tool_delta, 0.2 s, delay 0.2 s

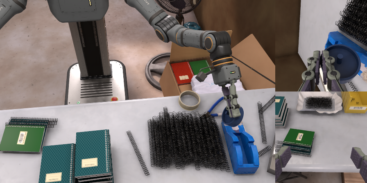R -543 620 618, 7 64 -76, -100 0 -10, 106. L 303 703 484, 21 56 -80, -26 82 51, 3. Camera 880, 0 78 63, 100 0 0

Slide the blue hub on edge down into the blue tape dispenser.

R500500500 L495478562529469527498
